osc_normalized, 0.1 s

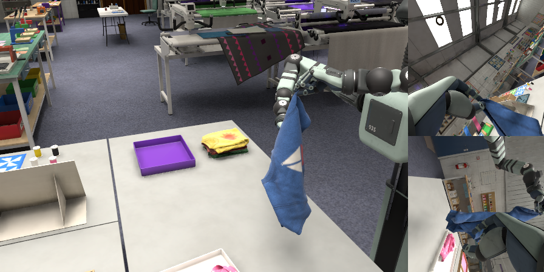R 447 -99 284, 51 38 -77, -6 91 41, 15, tips 13 20 104, 13 59 105, 6 36 62, -8 34 55. L 521 68 577, 59 -45 -67, -54 40 -74, 0, tips 14 -34 103, 15 -46 104, 6 -38 53, -8 -36 47. Base. Camera 1043 870 893, -26 -86 -44, -95 30 -3

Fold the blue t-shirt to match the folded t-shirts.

[-0.002, 0.041, 0.014, -0.030, -0.070, 0.051, 0.62, 0.000, 0.000, 0.000, 0.000, 0.000, 0.000, 0.000, 0.000, 0.000, 0.000, 0.000, 0.000, 0.000, 0.000, 0.000, 0.000, 0.000, 0.000, 1.00, 0.000, 0.000, 0.000, 0.000, 0.000, 0.000, 0.000, 0.000, 0.000, 0.000, 0.000, 0.000, 0.000, 0.000, 0.000]
